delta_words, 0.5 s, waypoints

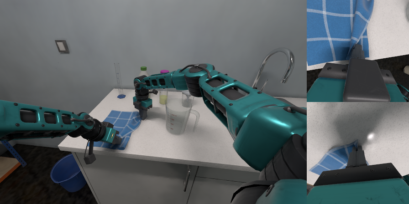R -58 426 559, -1 100 1, 78 1 -63, 4. L -155 419 380, 32 83 45, 92 -17 -35, 0. Camera 439, 0 50 86, 100 0 0

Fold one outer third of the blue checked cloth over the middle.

R left 15 up 50 away 10 tipaway 8 ccw 10 tipright 4 open 2 L down 6 tipnear 1
